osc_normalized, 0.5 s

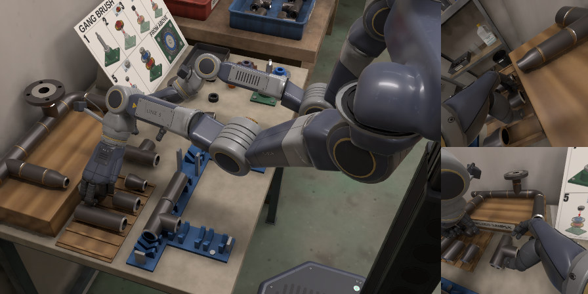R 599 -50 59, 2 69 -72, 100 -3 0, 54, tips 15 12 125, 24 81 125, 6 81 126, -10 40 67, -21 39 59. L 641 148 26, 14 0 -99, 0 -100 0, 46, tips 15 -15 124, 24 -79 126, 6 -75 125, -10 -40 66, -22 -39 59. Base. Camera 145 749 880, 22 -69 -69, -95 -32 2

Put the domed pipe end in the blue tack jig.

[0.000, 0.000, 0.000, 0.000, 0.000, 0.000, -0.13, 0.000, 0.000, 0.000, 0.000, 0.000, 0.000, 0.000, 0.000, 0.000, 0.000, 0.000, 0.000, 0.000, 0.000, 0.000, 0.000, 0.000, 0.000, 0.000, 0.000, 0.000, 0.61, 0.010, -0.163, -0.038, -0.006, 0.090, -0.015, -0.003, 0.096, -0.023, 0.000, 0.004, -0.013, 0.005, 0.000, -0.013, 0.000, 0.000, 0.000]
